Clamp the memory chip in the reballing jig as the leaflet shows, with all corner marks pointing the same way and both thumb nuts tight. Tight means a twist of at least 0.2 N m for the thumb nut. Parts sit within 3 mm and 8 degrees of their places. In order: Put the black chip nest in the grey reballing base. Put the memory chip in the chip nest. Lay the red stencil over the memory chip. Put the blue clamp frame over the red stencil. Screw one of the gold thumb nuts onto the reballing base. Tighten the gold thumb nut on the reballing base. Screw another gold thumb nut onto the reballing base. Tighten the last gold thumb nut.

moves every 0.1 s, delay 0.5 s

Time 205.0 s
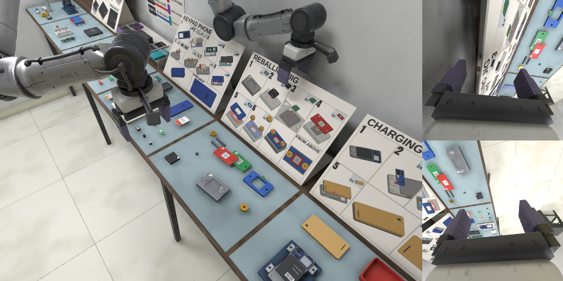C547 R459605361500600500422500438094e379574371 L564617434500600500422500438094e515598493

hold
R500503504500502500500e499499499 L500499500
R501507509500505500497e497498498 L500498500e506498505
R501512514500508500500 L500497500e510497508
R501514516500510500495 L501496501e511496509
R501516518500512500505 L500495500e510496508
R501516518500513500506e499510508 L499495500e510496507
R501517518500513500500 L499495500e511495507
R501517519500514500506 L500494501e512495508
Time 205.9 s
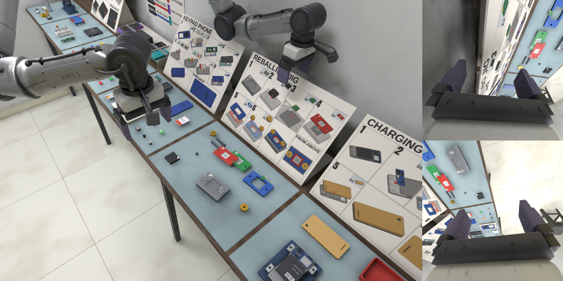C547 R459607364500600500418500443094e378574370 L564616434500600500422500438094e517597495

R502519520500515500500 L500494501e512494507
R503522521500516500497 L504493502e512494507
R508523523501516499500 L511489504e512492506
R510500505500500499500 L510496504500500499500e500500500
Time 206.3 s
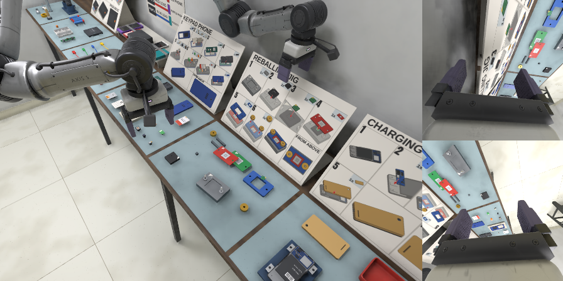C547 R459614371500600500409500458088e378579374 L564614434500600500422500438094e521596498

hold
R510491495500495499500 L512497505501500499500
L512496506
hold
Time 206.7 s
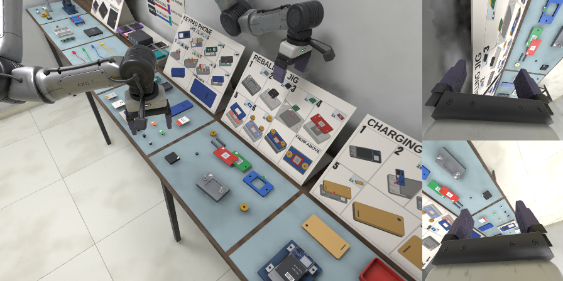C547 R457622378499600500402499479082e378586380 L560614432498600500421498438094e524595499

L508497503500500499500
L509496500499500498500
L513492490495500495500e495501491
L520485474488499490500e488502480
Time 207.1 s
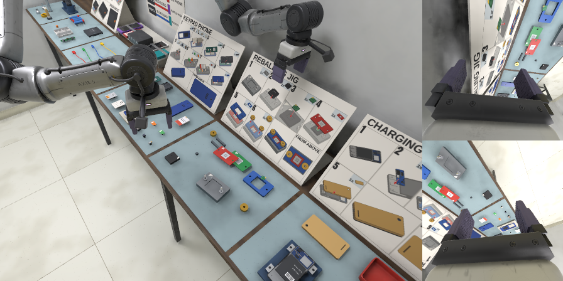C547 R458620377499600500404499474082e379584378 L559614431497600500421497439094e523595499

L519479458482499486500e479503470
L513479454481499484500e475503467
L513480464484499485500e477502471
L512485479490499489500
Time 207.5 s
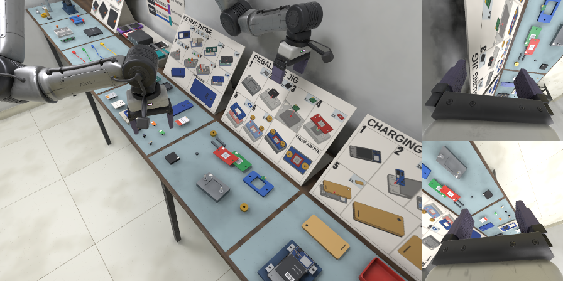C547 R459620377499600500404499474082e379584378 L561614430500600497421498439094e522595498

L505492490e492500492
hold
hold
hold
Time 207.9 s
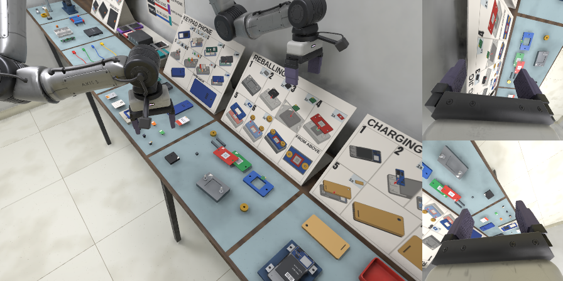C547 R460620378500600500404500474082e379584378 L569604413521594472421499438094e514596486

R501505505500504500503
R501509509500507500497
R501514514500510500500
R502515514500512500492
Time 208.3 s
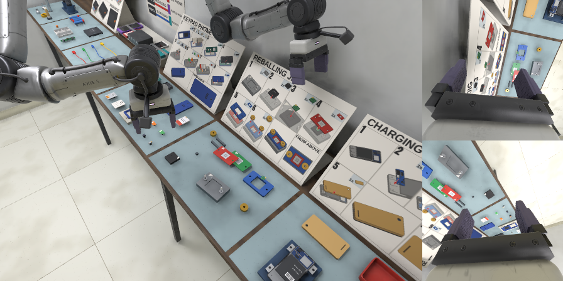C547 R460620377500600500404500474082e379584378 L569603412523593471422500438094e512596483

R501518515500513500500 L500500500
R501519515500514500500
R501520516500515500500
R502521516500516500496
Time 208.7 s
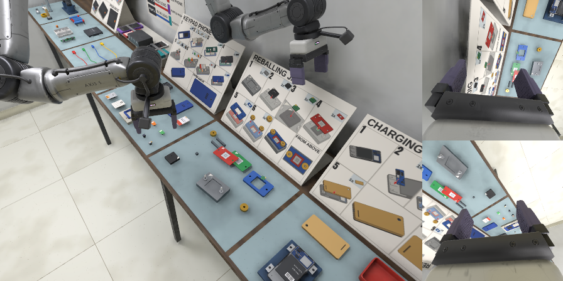C547 R460623381500600500402500482082e379586381 L569603412523593471422500438094e512596483

R502522515500517500500
R502523515500518500500
R501523514500518500500
R500523513500517500496
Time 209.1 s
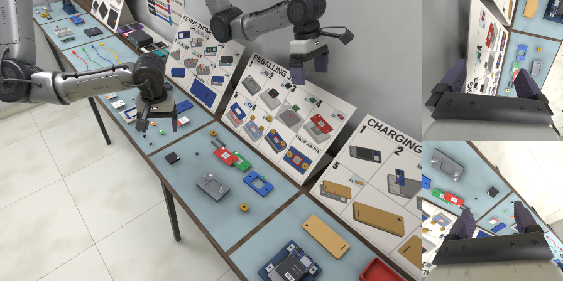C547 R460631387499600500400499502077e379592387 L569603412523593471422500438094e512596483

R500523512499517499500
R501523511499518499500
R502522510500517500500e502509515
R502521509500516500496
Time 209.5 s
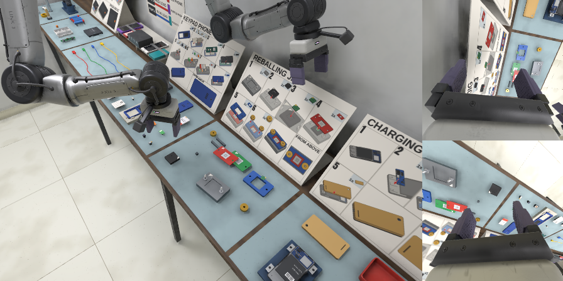C547 R461640393499600500404499527073e380598395 L569603412523593471422500438094e512596483

R501520506500516500500
R500519506500515500500
R500517505500514500500
R500515504500512500497
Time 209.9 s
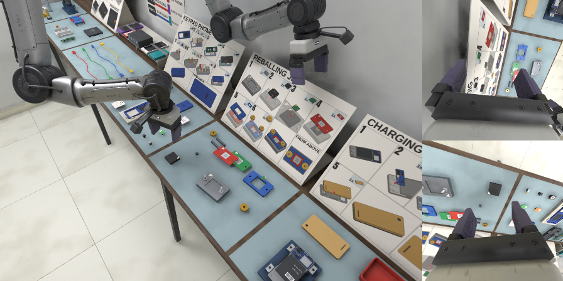C547 R462651398500600500415500552065e380602403 L569603412523593471422500438094e512596483

R500514502500511500507
R500512502500509500500
R500507501
R500502501500502500500
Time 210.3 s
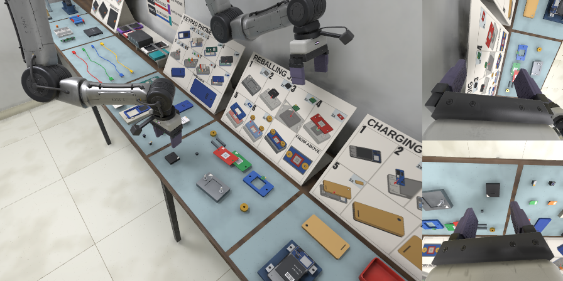C547 R462658400500600500426500567065e381605409 L569603412523593471422500438094e512596483

hold
hold
hold
hold
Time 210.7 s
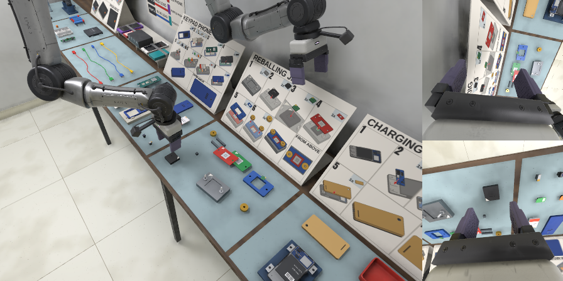C547 R462662401499600500435499576062e381607412 L569603412523593471422500438094e512596483

R501506499500500499503
R501513499500500499497
R501518499
R500519500499501500492
R500520500e504500501
R500520500
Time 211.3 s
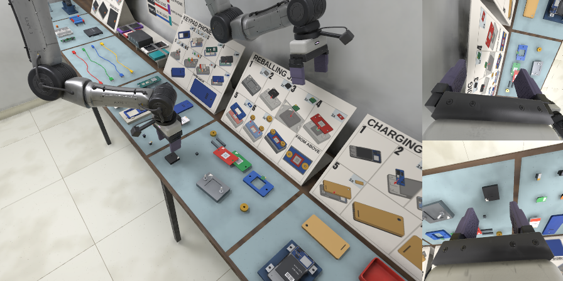C547 R462663401500600500435500576065e381607412 L569603412523593471422500438094e512596483

R501518499
R501515500
R500509500
R500503499500500499503
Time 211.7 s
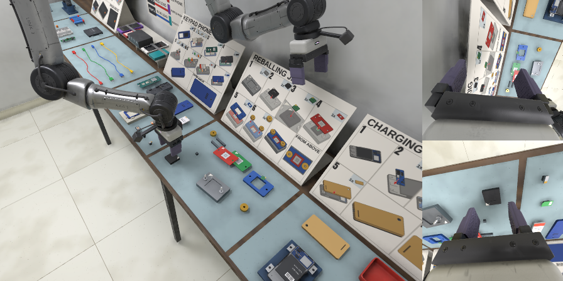C547 R462670400500600500436500577057e383607414 L569603412523593471422500438094e512596483

R500500499
hold
R500500501500500500496
hold
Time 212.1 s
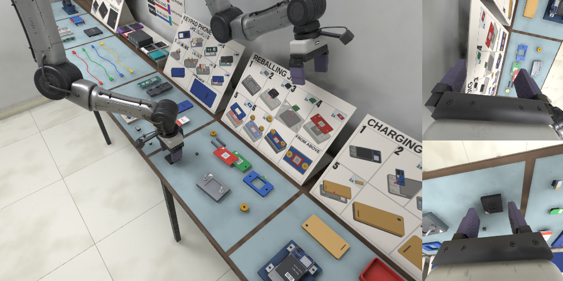C547 R462677401500600500436500577057e385608415 L569603412524593471422500438094e512596483

hold
R500500500500500500506
hold
hold
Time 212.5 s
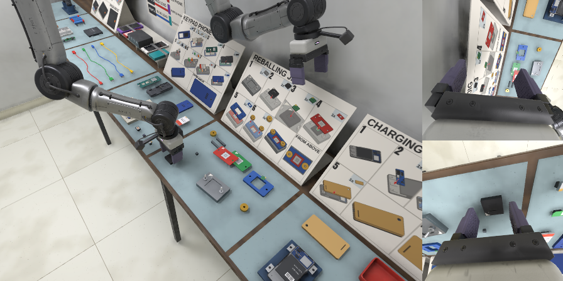C547 R462677400501600500436501577060e385608415 L569603412523593471422500438094e512596483

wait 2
R500501500
R499503500500500501500
R499505500
R500505500
R500504500
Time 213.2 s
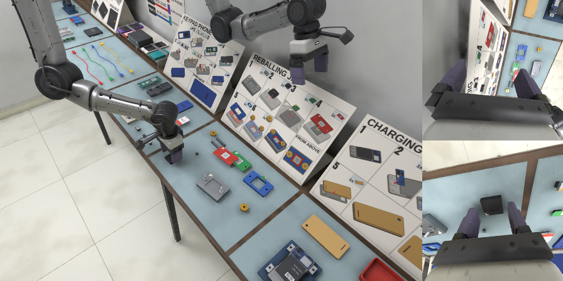C547 R462677400501600500436501577056e385608415 L569603412523593471422500438094e512596483

R500504500
R499505500
R499505499
R500504499
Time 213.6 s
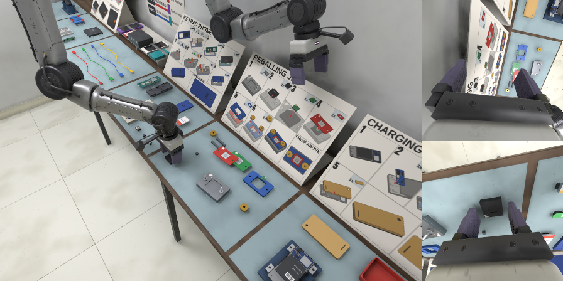C547 R462679400500600500436500577056e385608415 L569603412523593471422500438094e512596483

R500502499
R500501500
R499501500
R500502500
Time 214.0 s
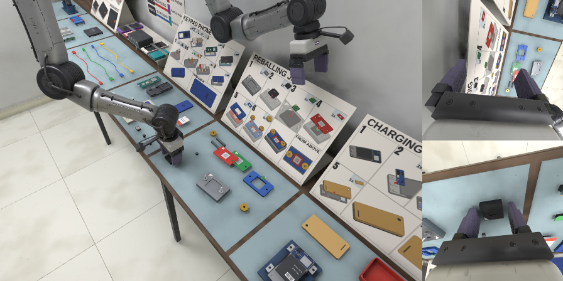C547 R462681400500600500436500577056e386608415 L569603412523593471422500438094e512596483

R500502500
R500502500
R500502500
hold
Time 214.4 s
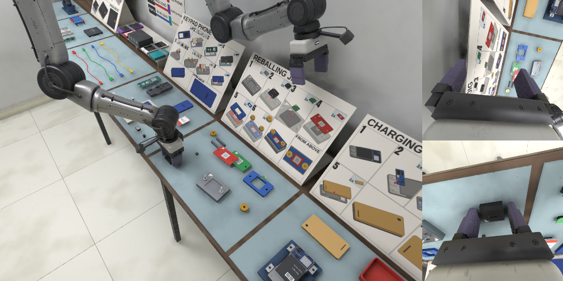C547 R462681400500600500436500577056e386608415 L569603412523593471422500438094e512596483

R500501500
R500501500
R499502500
hold
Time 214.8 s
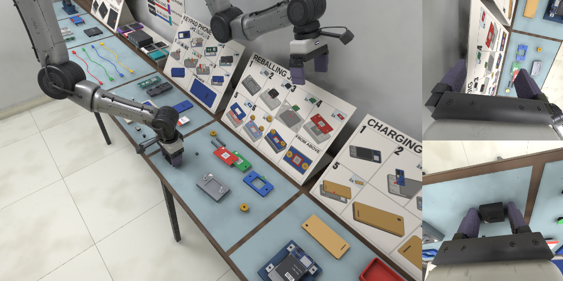C547 R462682400500600500436500577056e386608416 L569603412523593471422500438094e512596483

R500502500
R500500500
hold
hold
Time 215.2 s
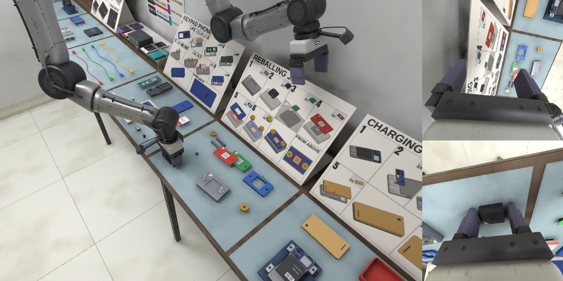C547 R462683400500600500436500577056e387608416 L569603412523593471422500438094e512596483

hold
hold
hold
R500498500
R499496500500500500496
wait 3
R501499500
R500499500500500500496
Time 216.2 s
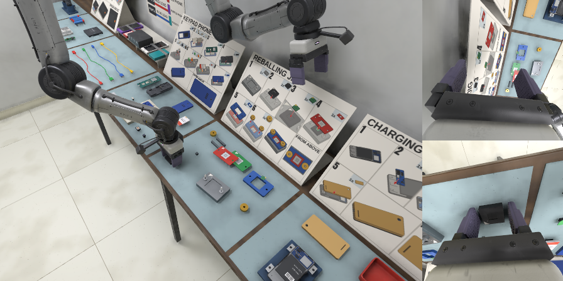C547 R462682400500600500436500577056e386608416 L569603412523593471422500438094e512596483

hold
R500500500500500500496
hold
R501500500500500500496
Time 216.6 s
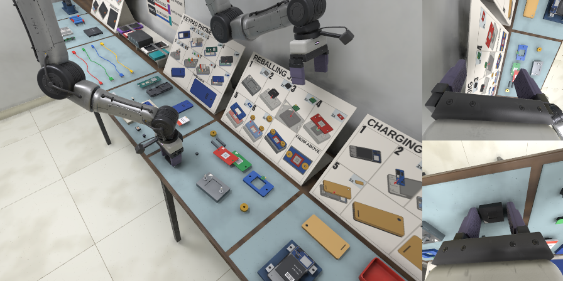C547 R461682400500600500436500577052e386608416 L569603412523593471422500438094e512596483

hold
R500500500500500500496
hold
R500500500500500500496
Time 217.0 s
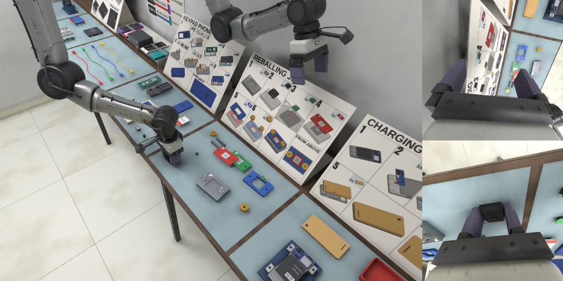C547 R461681400500600500436500577044e386608416 L569603412523593471422500438094e512596483

hold
R500500500500500500505
hold
hold
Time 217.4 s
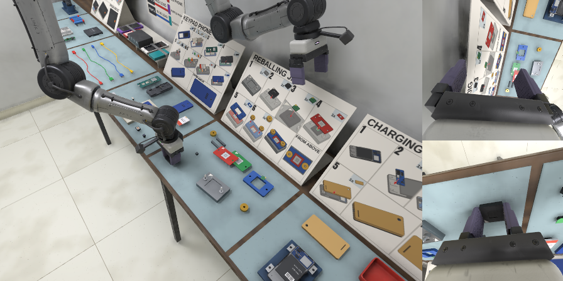C547 R462681400500600500436500577039e386608416 L569603412523593471422500438094e512596483

R500498500
R500496500
R500495500
R500494500500499500500
R501493500501496500500
R501493500501492500500
R501493500500487500500
R500493500500484500500
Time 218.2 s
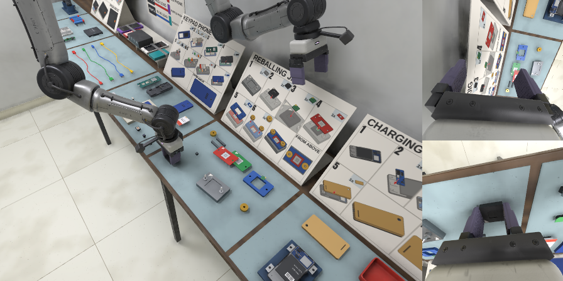C547 R462680400500600500436500577039e386608415 L569603412523593471422500438094e512596483

R500492500500483500500
R501492500500483500500
R502492501500482500500
R502492501500481500500
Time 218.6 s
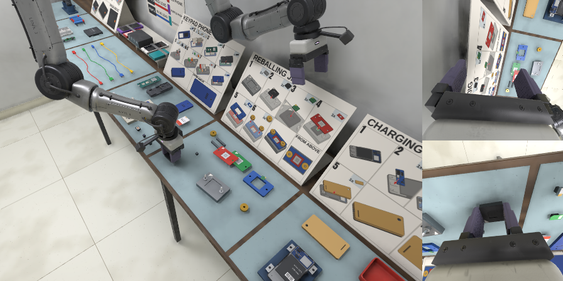C547 R462677400500600500428500569039e385607414 L569603412523593471422500438094e512596483

R502492501500480500500e500494486
R502492500500480500500
R503493501500480500500
R503493501500480500500
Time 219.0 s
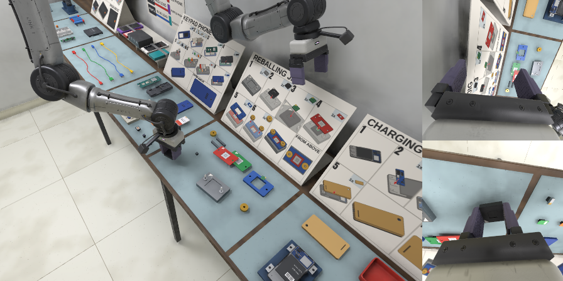C547 R462674400500600500413500550039e384606410 L569603412523593471422500438094e512596483

R504494503501480500500
R505493502501480500500
R505494501500480500500
R504494501500480500500
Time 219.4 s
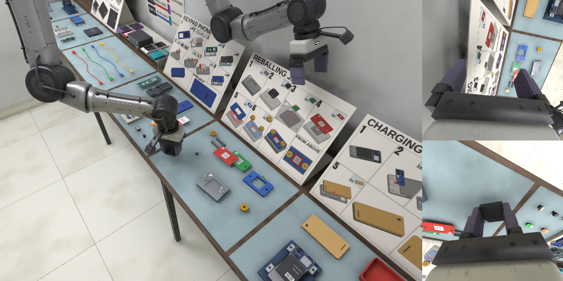C547 R463671401500600500403500523039e384604405 L569603412523593471422500438094e512596483

R504495502500480500500
R504496502500481500500
R505496502500482500500e507493490
R505496502500482500500
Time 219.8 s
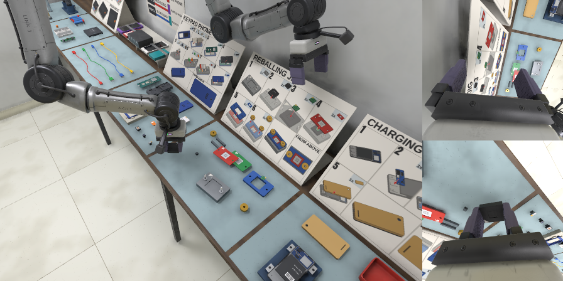C547 R465668402500600500400500491039e386602401 L569603412524593471422500438094e512596483

R505496502500482500500
R505497503500483500500
R505498503500484500500
R505498502500485500500
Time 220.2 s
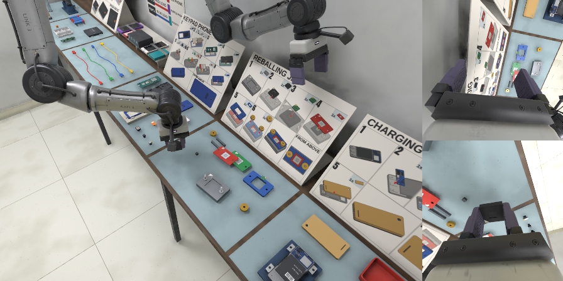C547 R467667403500600500405500467039e388599398 L569603412524593471422500438094e512596483

R504498501500487500500
R504498501500488500500
R504499502500489500500
R503500502500490500500
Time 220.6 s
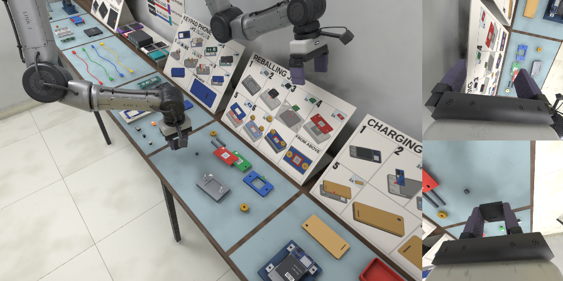C547 R469665403500600500416500445039e390597395 L569603412523593471422500438094e512596483

R502500501500494500500
hold
hold
hold
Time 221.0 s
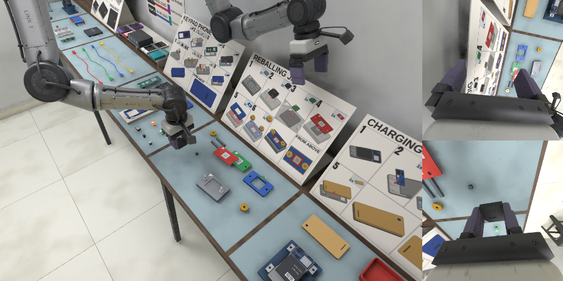C547 R470665404500600500428500431039e392596394 L569603412523593471422500438094e512596483

B504500500
B514500500
R501499499 B529500500
B544500499
B555500499
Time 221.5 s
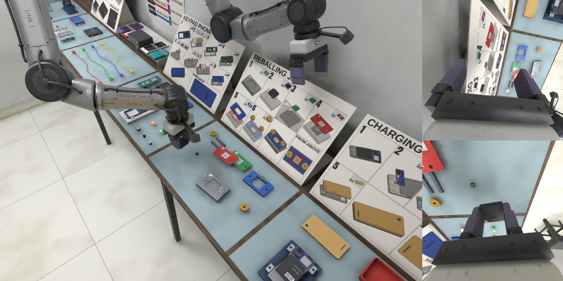C547 R471665404500600500431500427039e393596394 L569603412523593471422500438094e512596483

B561500499
B561500500
B557500499
B549500499
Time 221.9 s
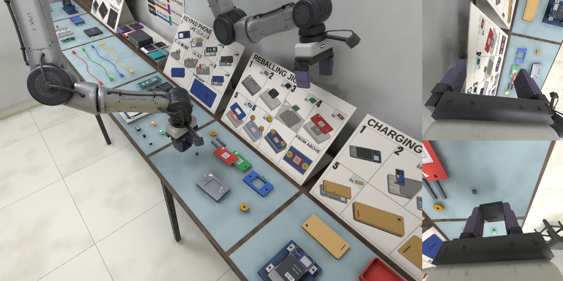C547 R479665394500600500431500427039e399596386 L577603401523593471421500438094e518596475

B537500499
B521500500
hold
hold
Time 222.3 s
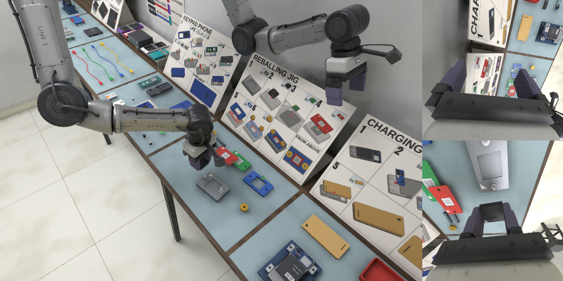C547 R493664377500600500431500428039e414596366 L591603384524593471421500438094e534596456

hold
hold
hold
hold
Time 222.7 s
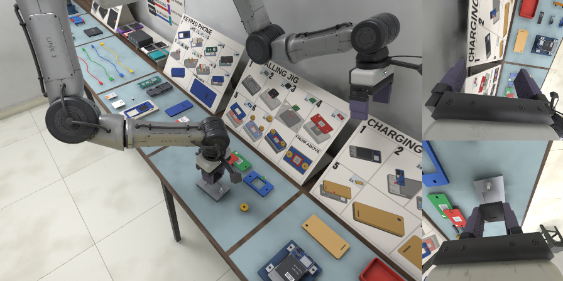C547 R499664369500600500431500428039e421596358 L597603375523593471421500438094e540596447

hold
hold
hold
hold
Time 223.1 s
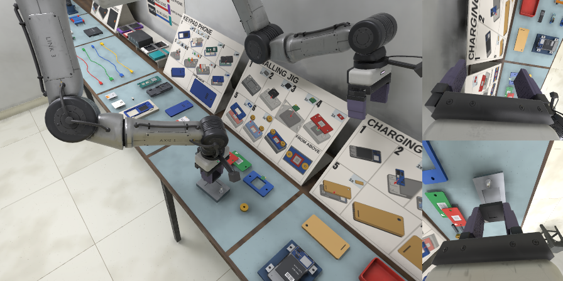C547 R498664369500600500431500428039e420596359 L597603376523593471421500438094e540596448

hold
hold
R500504500
R500509500
R500514500
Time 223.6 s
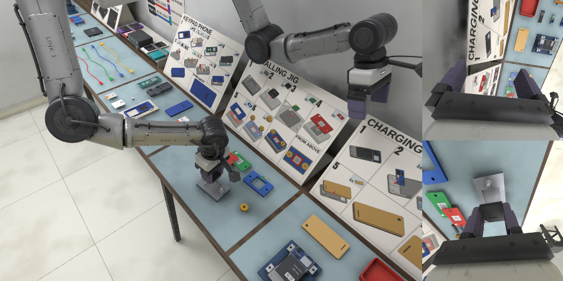C547 R498665369500600500431500428039e420596359 L597603376523593471421500438094e540596448

R501516500
R501517500
R501517500
R501515500
R501512500
R501507500
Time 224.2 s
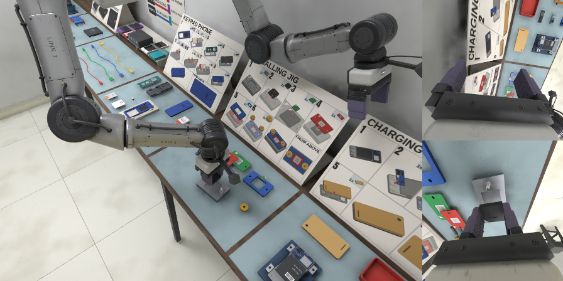C547 R499669369500600500431500428039e422597360 L597603376523593471421500438094e540596448

hold
hold
R500499500500499500500
hold
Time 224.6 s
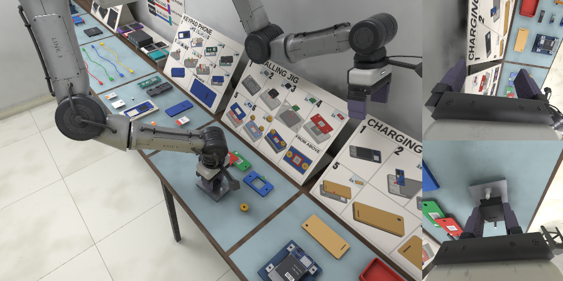C547 R499676369500600500431500428039e424598363 L597603376523593471421500438094e540596448

hold
hold
R499501499
hold
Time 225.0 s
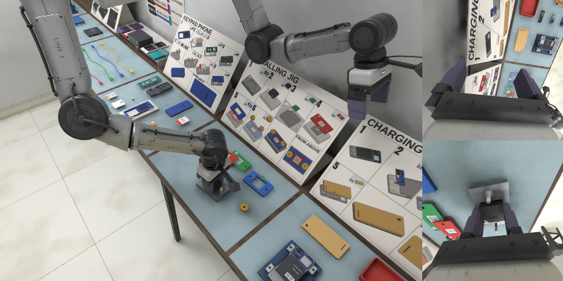C547 R499676369500600500431500427039e424598363 L597603376523593471421500438094e540596448

R499502499
hold
R500501500
R500501501
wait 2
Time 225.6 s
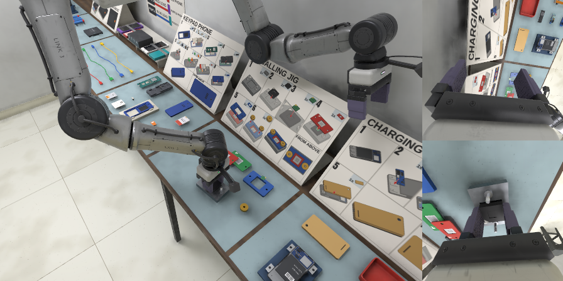C547 R499677369500600500432500427039e424598363 L597603376523593471421500438094e540596448

R501500500
R501501500
hold
R500501500
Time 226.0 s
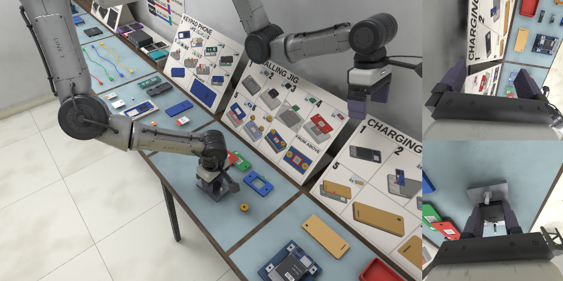C547 R499677369500600500432500427039e424598364 L597603376523593471421500438094e540596448

R500502500
hold
hold
R499501500
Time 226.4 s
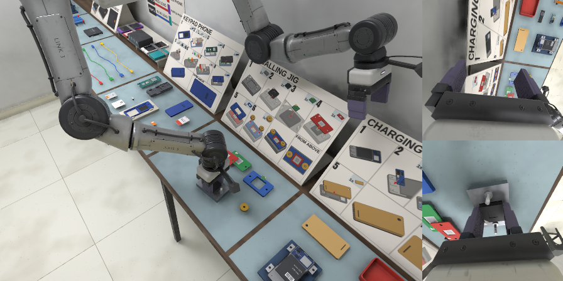C547 R499678369500600500432500427039e424598364 L597603376523593471421500438094e540596448

hold
R499502500
hold
hold
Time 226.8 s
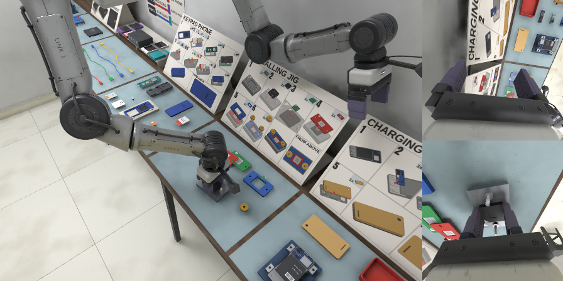C547 R499678369500600500432500427039e424598364 L597603376523593471421500438094e540596448

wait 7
R499501500
R499502500
hold
hold
hold
hold
hold
R499501501500500500514
R499501500500500500511
hold
hold
hold
hold
R500499500
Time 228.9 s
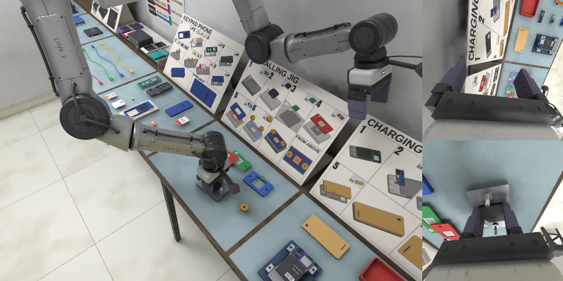C547 R499678369500600500432500427039e424599364 L597603376523593471421500438094e540596448

R500496500
R500493500
R501491500
R501492500
R500495499
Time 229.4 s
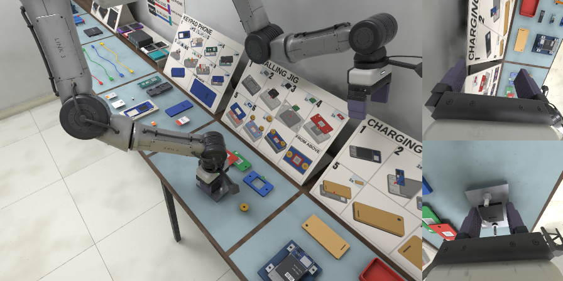C547 R499679369500600500432500427050e424599364 L597603376523593471421500438094e540596448

hold
R500500500
hold
hold
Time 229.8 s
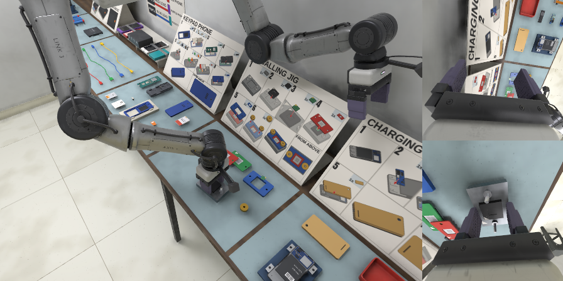C547 R499676369500600500432500427050e423598363 L597603376523593471421500438094e540596448

hold
R502497502
R504493504500499500500
R508491506500497500500
